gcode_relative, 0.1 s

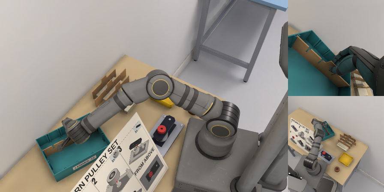R 621 103 938, 6 -12 -99, 74 -66 13, 14, tips 13 26 104, 17 53 105, 3 52 105. Base. Camera 170 670 1981, 16 -62 -77, -96 -27 1

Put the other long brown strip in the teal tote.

G91 G1 X0.9 Y-0.4 Z10.9 A0.0 B0.0 C0.0 S13.6
